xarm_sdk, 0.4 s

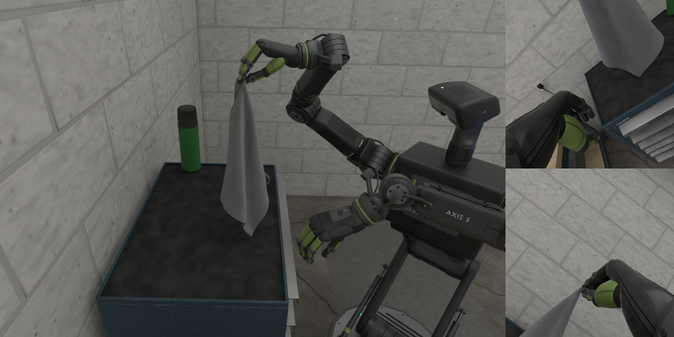R 514 -373 472, 60 -41 -68, 56 -39 73, 0, tips 17 46 124, 23 56 127, 6 43 123, -12 46 122, -28 49 109. L 535 -108 141, 12 -12 -99, -71 69 -17, 26, tips 15 -26 124, 21 -67 125, 4 -68 125, -13 -68 122, -27 -69 110. Camera 1040 188 673, -61 -62 -49, -72 70 2
right.set_servo_cartesian([513.7, -373.2, 472.2, 132.9, -0.4, 55.1])
right.set_gripper_position(0)
right.move_thumb(17.0, 45.7, 124.4)
right.move_index(23.3, 56.1, 127.2)
right.move_middle(6.4, 42.9, 123.3)
right.move_ring(-12.3, 46.5, 122.0)
right.move_little(-27.6, 48.7, 109.2)
left.set_servo_cartesian([535.1, -107.6, 141.3, -170.3, -0.2, -134.2])
left.set_gripper_position(231)
left.move_thumb(15.1, -26.2, 123.9)
left.move_index(20.8, -66.9, 125.3)
left.move_middle(3.9, -67.8, 125.0)
left.move_ring(-12.5, -67.9, 121.9)
left.move_little(-27.5, -69.5, 109.6)

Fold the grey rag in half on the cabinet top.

right.set_servo_cartesian([513.7, -373.1, 472.4, 132.9, -0.5, 55.1])
right.set_gripper_position(4)
right.move_thumb(19.5, 79.8, 105.6)
right.move_index(19.5, 31.2, 116.5)
right.move_middle(4.7, 37.3, 119.8)
right.move_ring(-12.3, 46.4, 122.0)
right.move_little(-27.7, 48.9, 109.1)
left.set_servo_cartesian([535.1, -107.7, 141.3, -170.3, -0.2, -134.2])
left.move_thumb(14.8, -25.8, 123.9)
left.move_index(20.8, -67.4, 124.9)
left.move_middle(3.9, -67.7, 125.0)
left.move_ring(-12.5, -68.0, 121.8)
left.move_little(-27.4, -69.7, 109.6)
